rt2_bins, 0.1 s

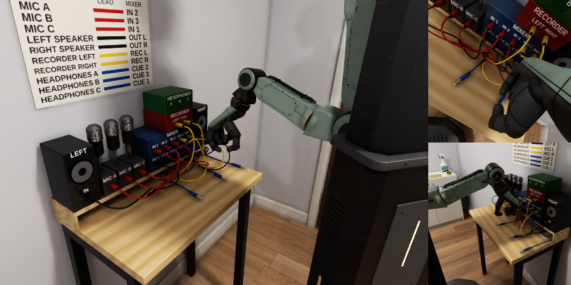R 349 195 139, -24 -9 -97, 74 63 -24, 11, tips 22 35 129, 23 78 131, 8 53 90, -13 48 80. Base. Camera -464 469 539, 88 -25 -39, -27 -96 2

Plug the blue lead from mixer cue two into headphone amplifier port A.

0 130 125 120 128 124 152 230 128 128 128 128 128 128 128 128 128 128 128 128 128 128 128
